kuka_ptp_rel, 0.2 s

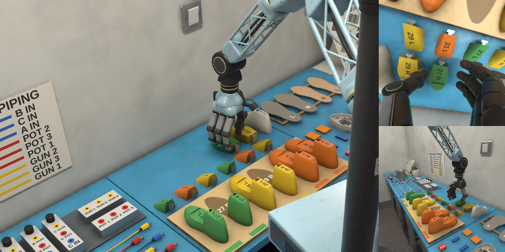R joints 17 55 21 90 -24 40 -100, 795 -22 65, -1 3 -100, -42 91 3, 66, tips 0 -43 176, 30 50 178, 0 46 178, -30 49 178. Torso joints 531. Camera -557 700 1067, 78 -33 -53, -44 -89 -9

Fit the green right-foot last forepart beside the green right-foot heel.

PTP_REL {A1 -0.03, A2 0.66, A3 -0.19, A4 -0.29, A5 -0.18, A6 -0.37, A7 -0.04}
GRIP(65.8)
